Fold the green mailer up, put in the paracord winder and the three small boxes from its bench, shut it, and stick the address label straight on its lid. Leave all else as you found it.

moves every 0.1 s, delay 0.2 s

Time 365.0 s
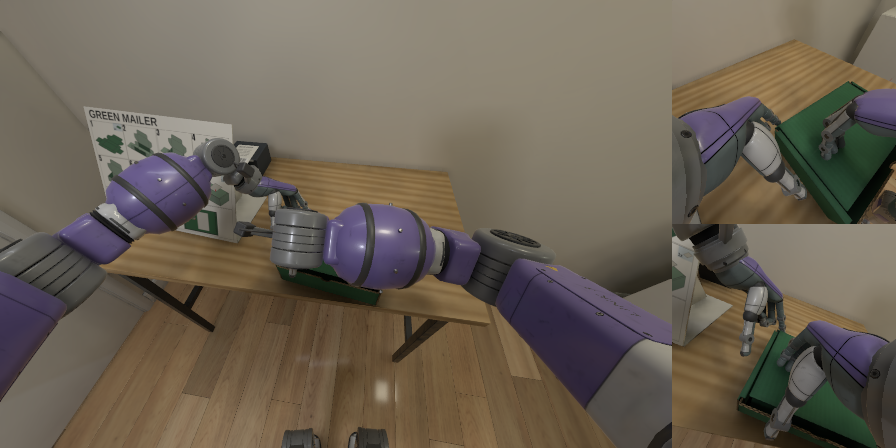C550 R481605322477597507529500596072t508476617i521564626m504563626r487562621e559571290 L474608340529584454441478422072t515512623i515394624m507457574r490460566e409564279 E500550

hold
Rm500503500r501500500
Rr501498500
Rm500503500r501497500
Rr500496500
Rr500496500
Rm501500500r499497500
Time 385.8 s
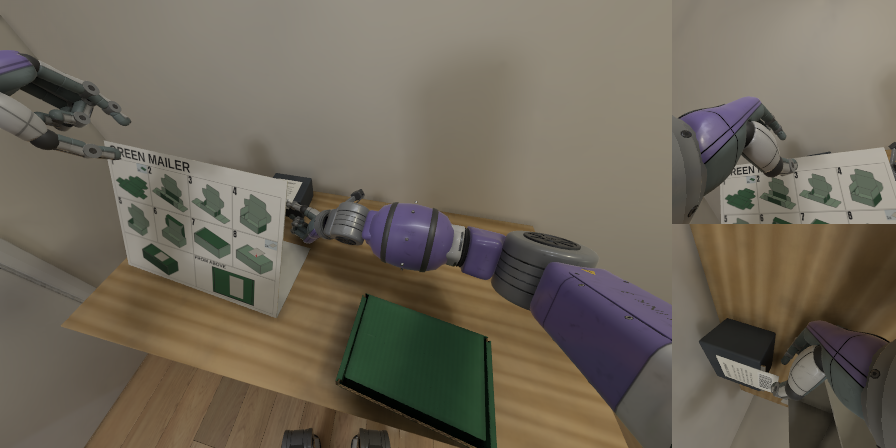C550 R470610352420500560500600500019t515522624i515570625m506543574r490540566e570570287 L426537319542582539499544410022t515479624i515428625m507456575r490460566e377511209 E500550

R490500506
R490500507
R490499506
R490499506
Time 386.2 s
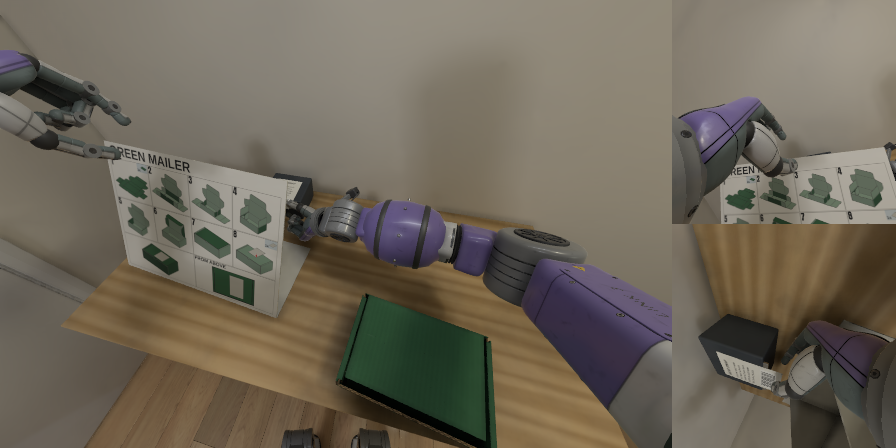C550 R467610354420500560500600500019t515523625i515571625m506543574r490540566e568570289 L426537319542582539499544410022t515479624i515428625m507456575r490460566e377511209 E500550

R490500506
R490500507
hold
R498500502
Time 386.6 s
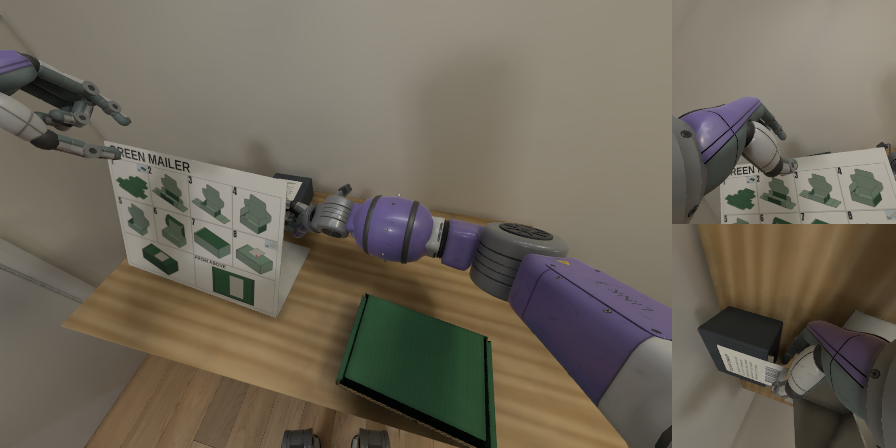C550 R463610357420500560500600500019t515523625i515571625m506543574r490540566e563569290 L426537319542582539499544410022t515479624i515428625m507456575r490460566e377511209 E500550

R500500500
hold
Rt500504500i500498500
Rt500506500i500496500
Ri500496500
Rt500505500i499496500
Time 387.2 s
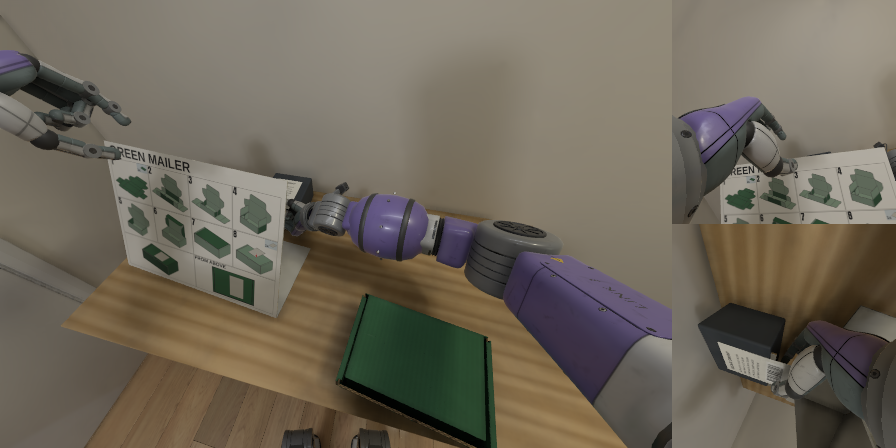C550 R462609357420500560500600500018t515524625i515570625m506543574r490540566e561568291 L426537319542582539499544410022t515479624i515428625m507456575r490460566e377511209 E500550

Rt500505500i500496500
Rt500505500i500495500
Rt500505500i500495500
Rt500505500i500495500
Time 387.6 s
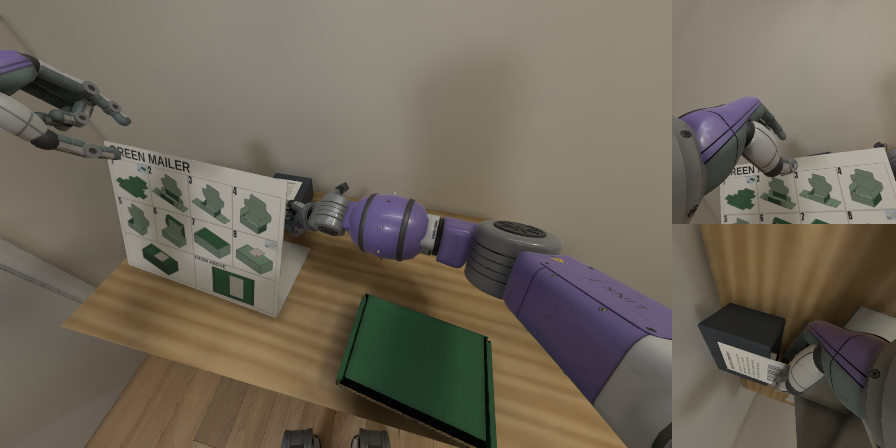C550 R462609357420500560500600500008t515531625i515566625m506543574r490540566e561568291 L426537319542582539499544410022t515479624i515428625m507456575r490460566e377511209 E500550

Rt500505500i501495500
Ri501495500
Rt500500499i501495500
Ri500495500
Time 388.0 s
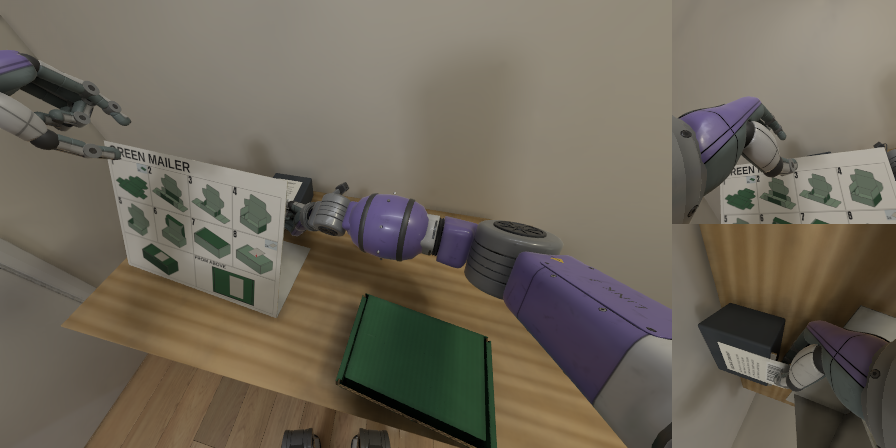C550 R462609357420500560500600500000t515536625i516559626m506543574r490540566e561568291 L426537319542582539499544410022t515479624i515428625m507456575r490460566e377511209 E500550

Ri500495500
Rt500504499i500498499
Rt500510498i501494497m500500498r500500498
Rt501515495i502488494m500500497r500500497
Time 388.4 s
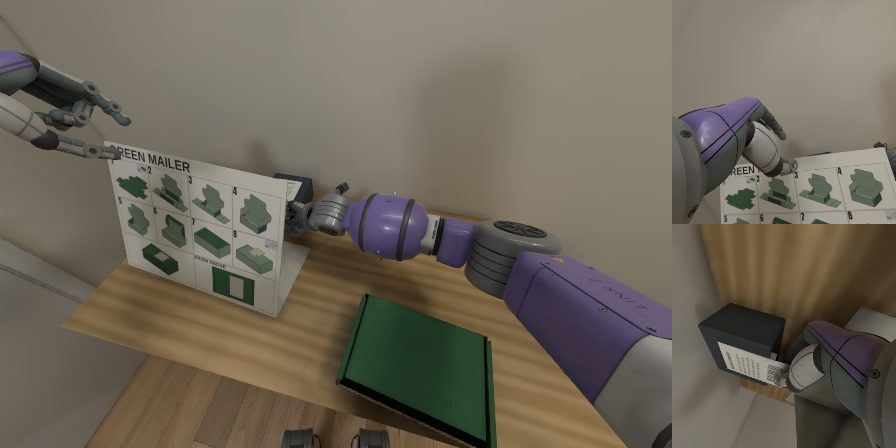C550 R462609357420500560500600500000t515535624i516554626m506543574r490540566e561568291 L426537319542582539499544410022t515479624i515428625m507456575r490460566e377511209 E500550

Rt502518493i503488493m500500497r500500497
Rt502517494m500500497r500500497
R502499499t501517494i502485493m500500497r500500497
R503497499m500500497r500500497
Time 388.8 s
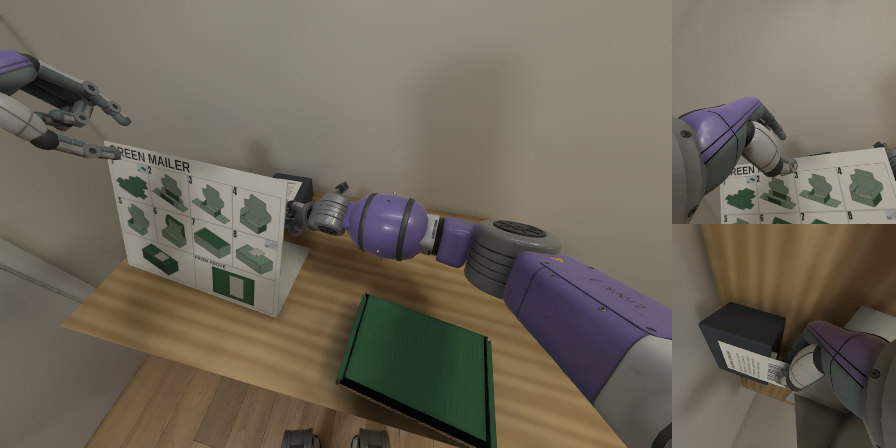C550 R462609357420499560499600500000t516539624i518550625m506543572r490540564e561568291 L426537319542582539499544410022t515479624i515428625m507456575r490460566e377511209 E500550

R502495498t500515495i500484493m500500497r500500497
R501493496m500500497r500501497
R501492496m500500497r500501497
R501492498t503515494m500500497
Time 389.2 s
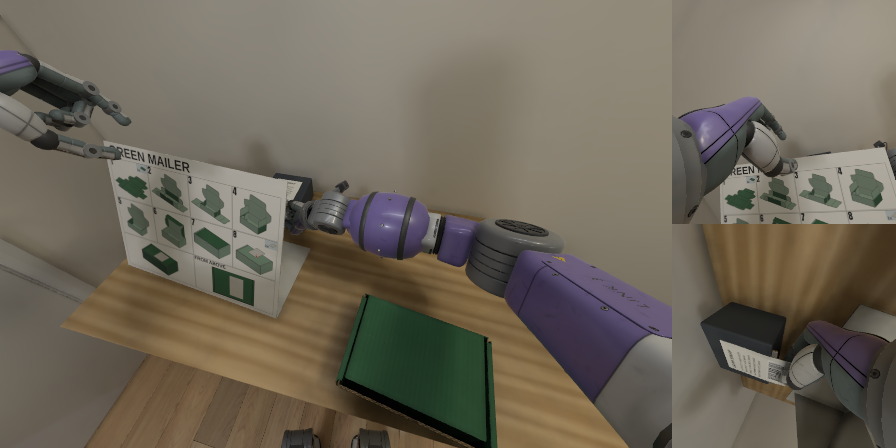C550 R462608357420500560500600500000t515541624i517550625m506544568r490540560e561568291 L426537319542582539499544410022t515479624i515428625m507456575r490460566e377511209 E500550

R501493499
R500494498m500501498r500501499
R500496498
hold
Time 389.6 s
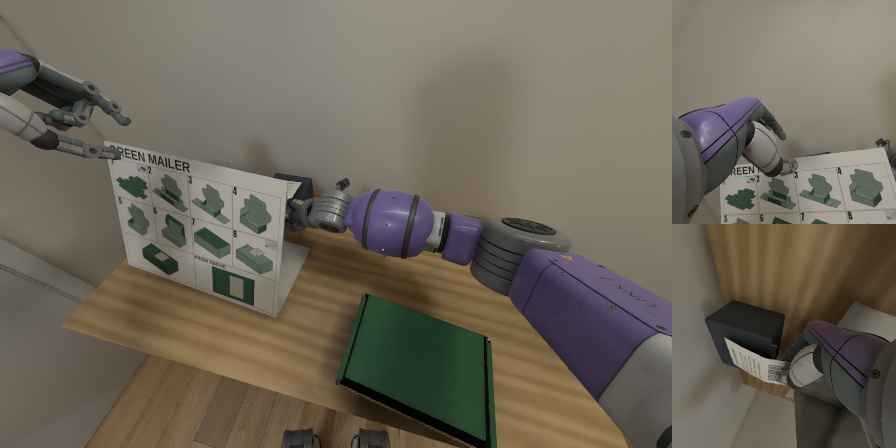C550 R462605356420500560500600500000t514541624i517550625m506544564r490541557e563567291 L426537319542582539499544410022t515479624i515428625m507456575r490460566e377511209 E500550

hold
hold
R505494498
R511488496
R514484496
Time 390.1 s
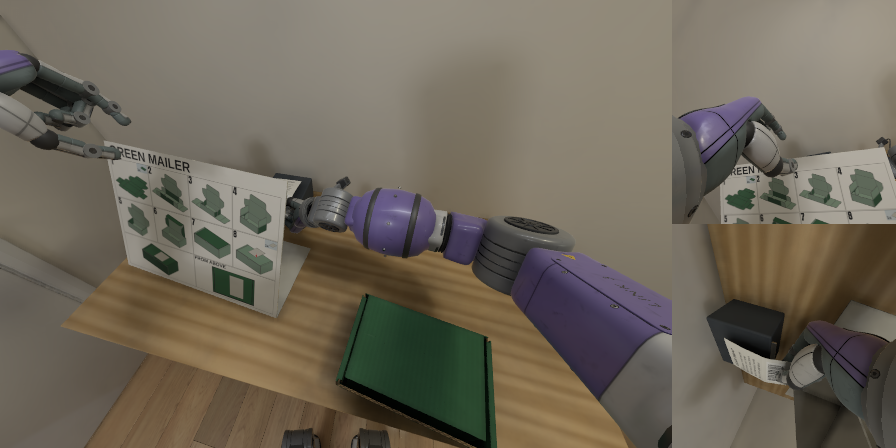C550 R462604355420500560500600500000t515541624i517550625m506545563r490542556e563567291 L426537319542582539499544410022t515479624i515428625m507456575r490460566e377511209 E500550

R514485496
R514485496
R514485496
R515487494499500500500
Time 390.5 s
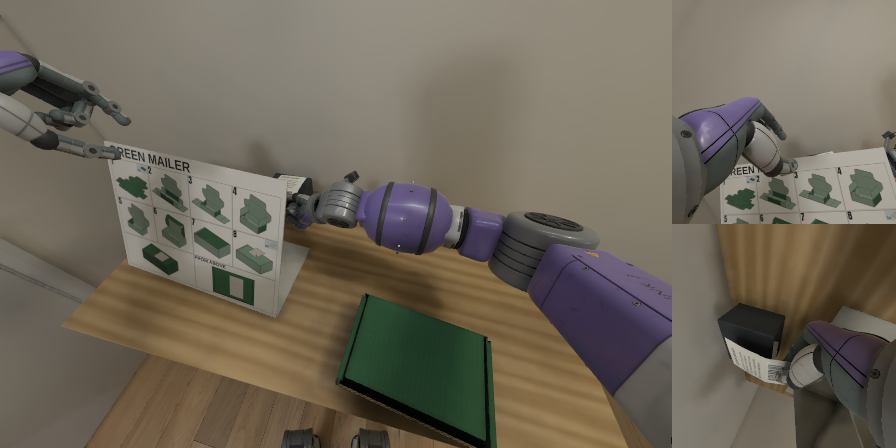C550 R467598354420500560500600500000t515541624i517550625m506545563r490542556e569564291 L426537319542582539499544410022t515479624i515428625m507456575r490460566e377511209 E500550

R516490492498500501500
R516491490497500501500
R516491490497500501500
R516492490497500501500
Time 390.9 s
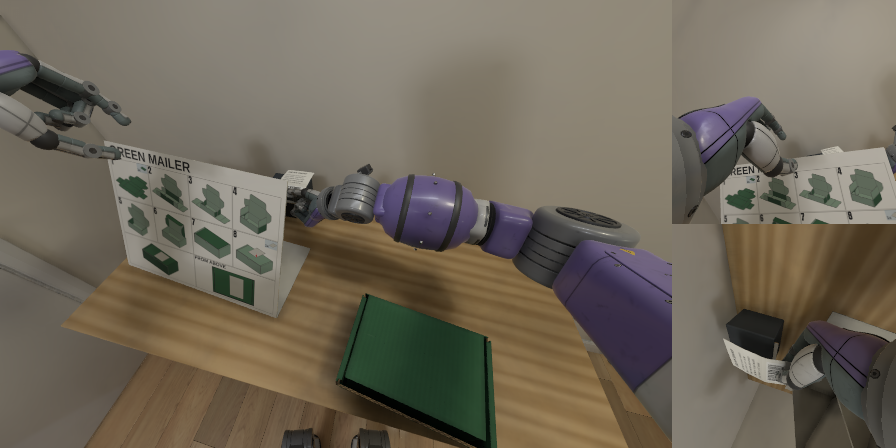C550 R474593351420500560499600498000t515541624i517550625m506545563r490542556e576561290 L426537319542582539499544410022t515479624i515428625m507456575r490460566e377511209 E500550

R516493490497500501500
R516493490496500501500
R516492490497500501500
R516491490497500501500
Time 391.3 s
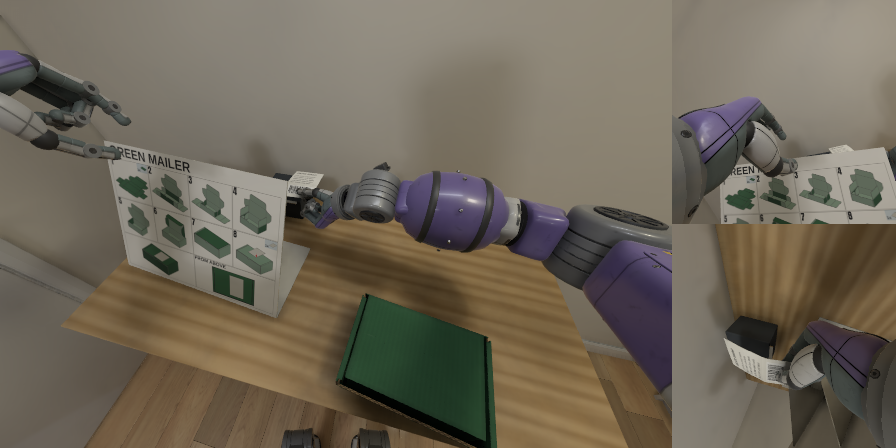C550 R480590347420502560498600494000t515541624i517550625m506545563r490542556e584558288 L426537319542582539499544410022t515479624i515428625m507456575r490460566e377511209 E500550

R515492490497500501500
R516492491497500501500
R516492490497500501500
R515494486496501502500
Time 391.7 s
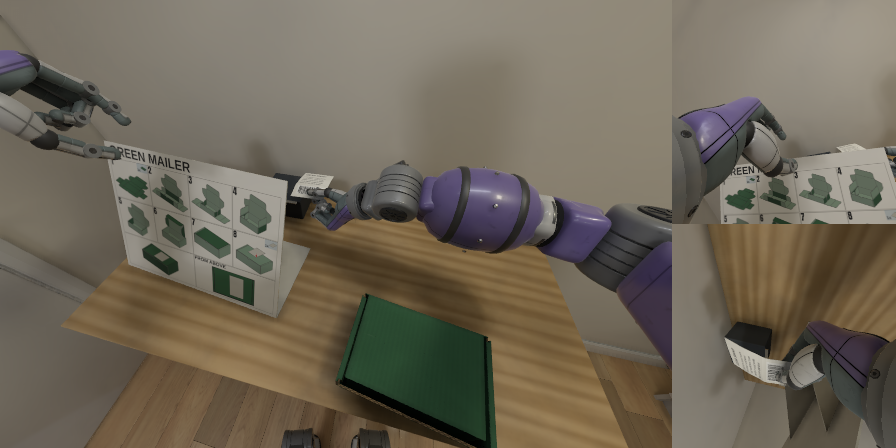C550 R487586343421504561497599489000t514541624i517550625m506545563r490542556e591555285 L426537319542582539499544410022t515479624i515428625m507456575r490460566e377511209 E500550

R513498483495501502500
R513499481494500502500
R513499481494500502500
R512499480494500502500
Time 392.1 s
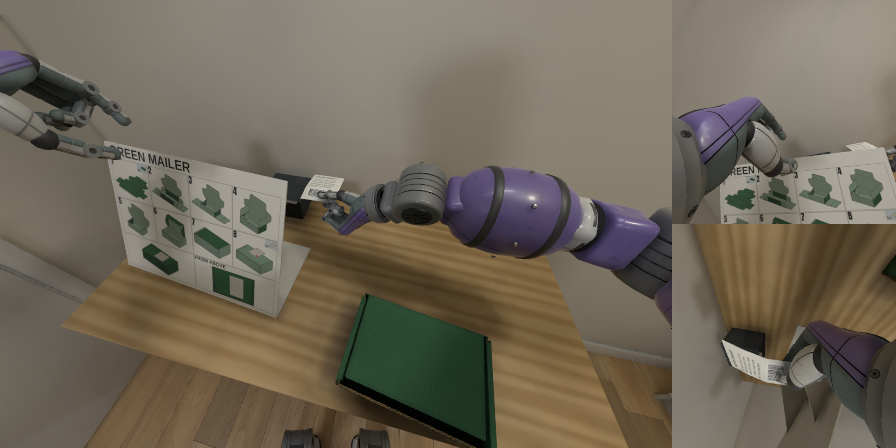C550 R493584337421505561494599484000t514541624i517550625m506545563r490542556e598552281 L426537319542582539499544410022t515479624i515428625m507456575r490460566e377511209 E500550

R512500480494500501500
R512499481495500501500
R513499481495500502500
R513499481494501502500
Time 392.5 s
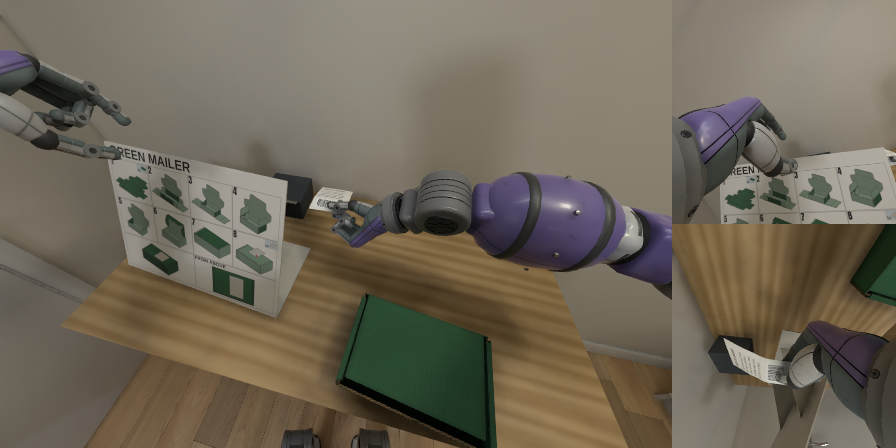C550 R499584329421509561492597475000t514541624i517550625m506545563r490542556e604550275 L426537319542582539499544410022t515479624i515428625m507456575r490460566e377511209 E500550

R512499482494501502500t504515494r500501499
R507499488
hold
hold
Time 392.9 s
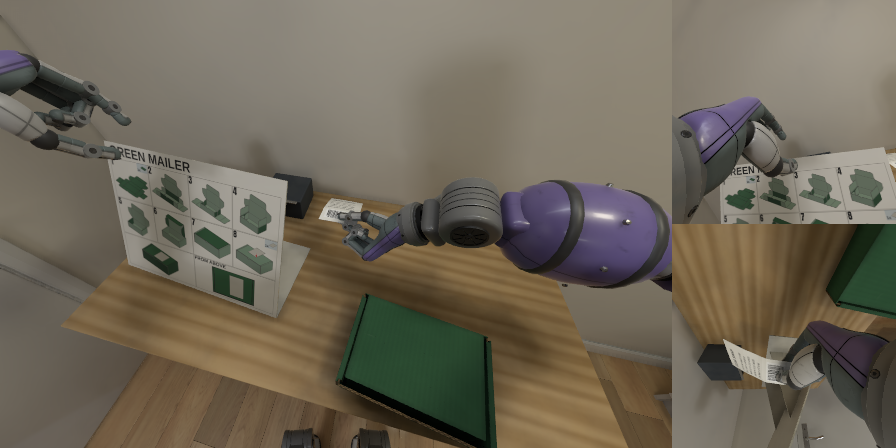C550 R504584321422512561489594468000t515541624i517550625m506545563r490542556e609548269 L426537319542582539499544410022t515479624i515428625m507456575r490460566e377511209 E500550

hold
R500500500
B499500500
B493497498
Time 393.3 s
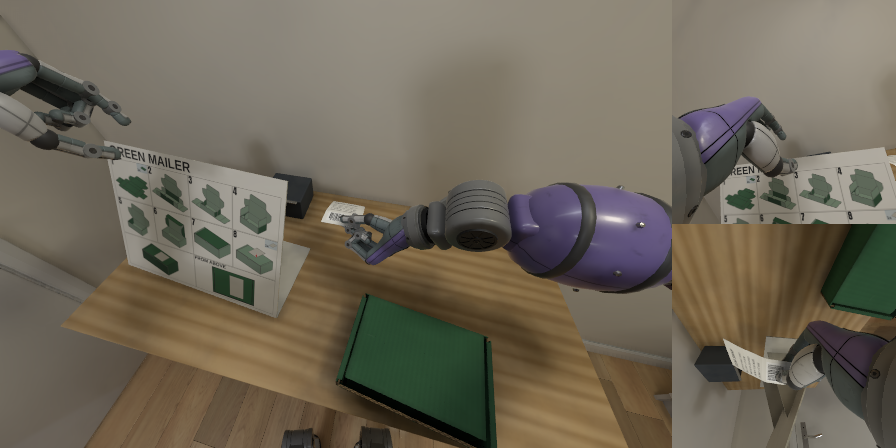C550 R505583320422512561489594467000t515541624i517550625m506545563r490543555e610548268 L426537319542582539499544410022t515479624i515428625m507456575r490460566e377511209 E500550

B483494494
B470489490
B458485486
B449482483
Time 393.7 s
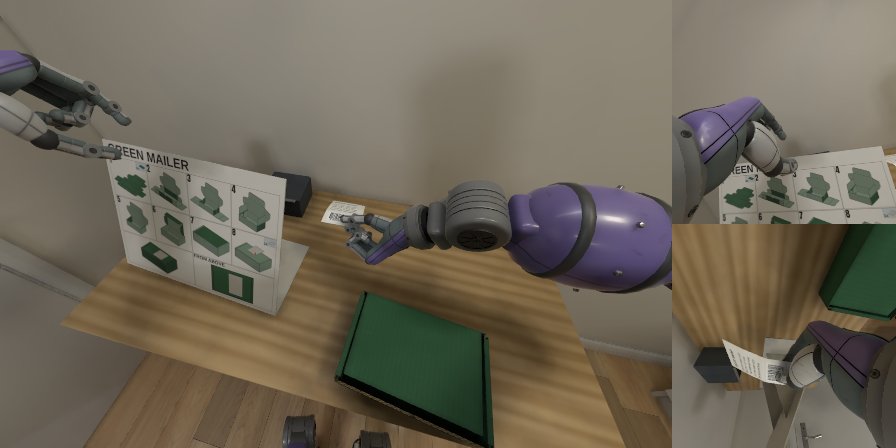C551 R505584320421512561489594467000t515541624i517550625m506545563r490543555e611548267 L427537319543582539499543410022t515479624i515428625m507456575r490460566e378511208 E500550

B442480481
B439479480
B438478480
B440479480
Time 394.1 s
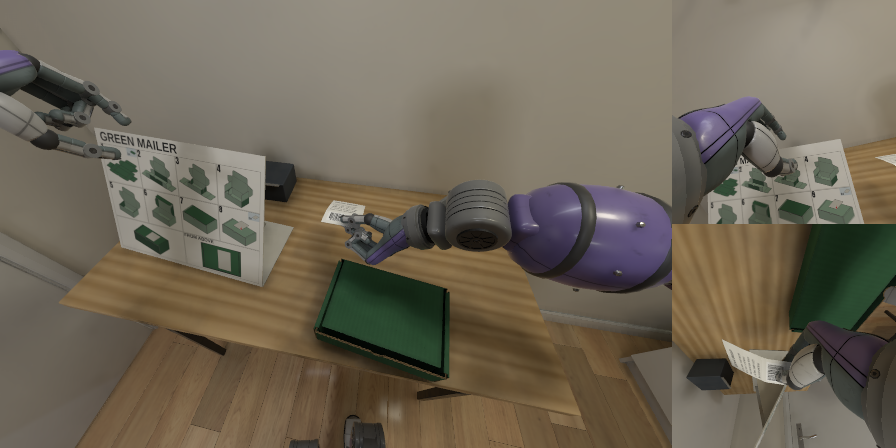C550 R505583320421512561489594467000t515541624i517550625m506545563r490543555e610548268 L426537319542582539499544410022t515479624i515428625m507456575r490460566e377511209 E500550

B444481482
B451483484
B461486487
B472490490
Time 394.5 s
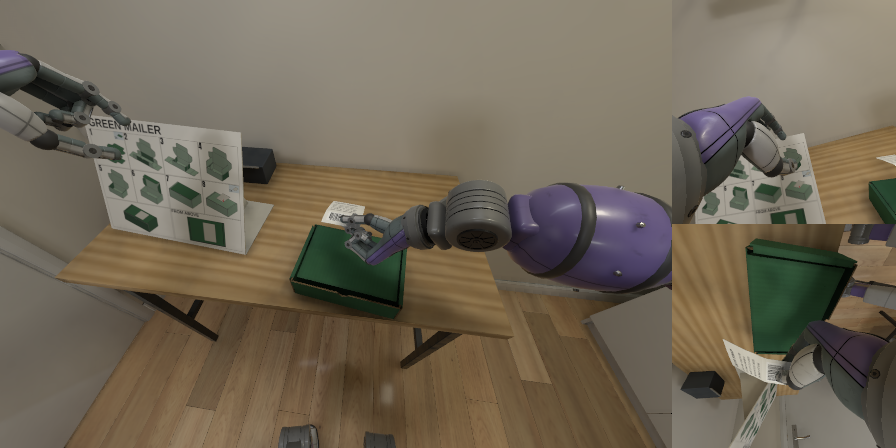C550 R505583320421512561489594467000t515541624i517550625m506545563r490543555e610548269 L426537319542582539499544410022t515479624i515428625m507456575r490460566e377511209 E500550

B485495495
hold
hold
hold
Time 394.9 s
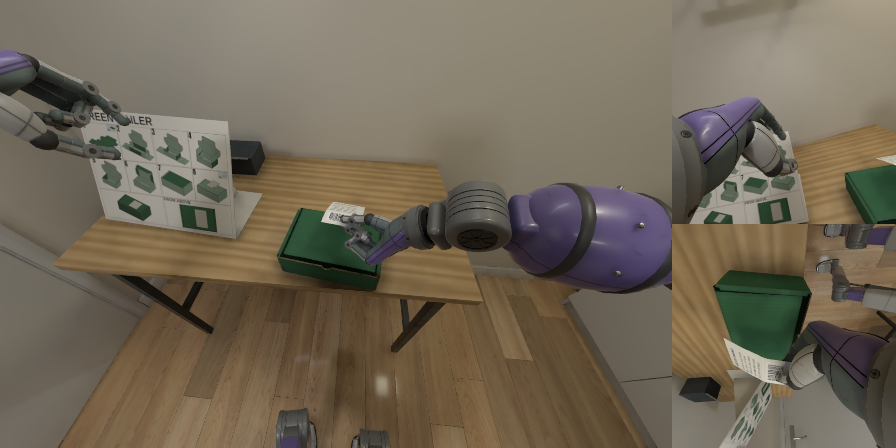C550 R505583320421511561489594467000t515541624i517550625m506545563r490543555e610548269 L426537319542582540499544410022t515479624i515428625m507456575r490460566e377511210 E500550

hold
hold
hold
hold
